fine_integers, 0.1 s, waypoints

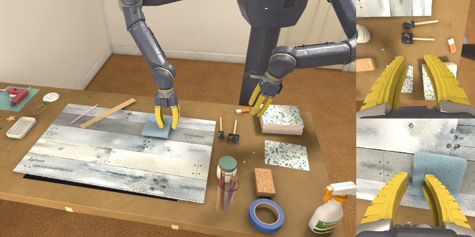R 402 -563 772, 27 2 -96, -31 -94 -10, 38. L 486 -209 889, -7 -25 -97, -97 24 0, 42. Camera 1334 -637 1607, -76 10 -65, 14 99 -1
40193,-56269,77225,-30091,5076,-4177,3752,48613,-20944,88888,18028,-22999,2366,4150

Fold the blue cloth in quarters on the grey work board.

40208,-56263,77222,-30146,5004,-4234,3639,48682,-20976,88812,17969,-23029,2475,4032
